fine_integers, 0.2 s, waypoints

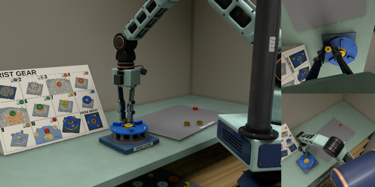R 371 416 88, 0 0 -100, -71 -71 0, 25. Base. Camera -691 492 386, 97 -12 -19, -12 -99 0
37125,41575,8821,29021,-12022,-9,2516,0,0,0

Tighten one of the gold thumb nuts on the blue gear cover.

37126,41575,8820,27408,-15350,-9,1980,-19,4,0
